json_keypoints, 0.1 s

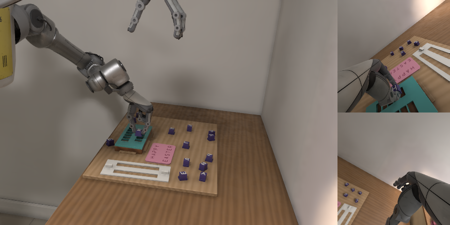R 630 6 1322, 0 0 -100, 100 0 0, 104, tips 9 -10 133, 25 112 135, 7 113 135, -11 113 131. L 510 291 920, 0 0 -100, -99 -15 0, 7, tips 16 -33 134, 17 -64 136, 7 -48 68, -11 -46 60. Base. Camera 901 -885 1431, -22 92 -33, 96 27 9
{"right": {"points": [630.2, 6.3, 1441.5, 568.0, 6.0, 1321.7, 691.7, 6.0, 1321.4], "thumb": [8.8, -9.9, 133.1], "index": [24.9, 112.2, 134.9], "middle": [6.5, 112.7, 135.4], "ring": [-11.4, 113.1, 131.4]}, "left": {"points": [510.5, 290.3, 1039.9, 497.0, 288.6, 919.9, 523.9, 292.6, 919.9], "thumb": [15.6, -32.8, 134.3], "index": [17.1, -63.9, 135.5], "middle": [7.0, -48.4, 68.0], "ring": [-11.1, -46.4, 60.2]}, "base": [0.0, 0.0, 0.000]}

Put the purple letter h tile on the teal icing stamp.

{"right": {"points": [629.8, 6.1, 1441.6, 567.8, 6.0, 1321.7, 691.5, 6.0, 1321.6]}, "left": {"points": [510.9, 289.7, 1029.8, 500.9, 287.9, 909.8, 520.7, 290.8, 909.8], "thumb": [16.4, -44.9, 131.1], "index": [18.2, -52.6, 131.5], "middle": [7.0, -48.4, 67.9], "ring": [-11.1, -45.7, 60.9]}}
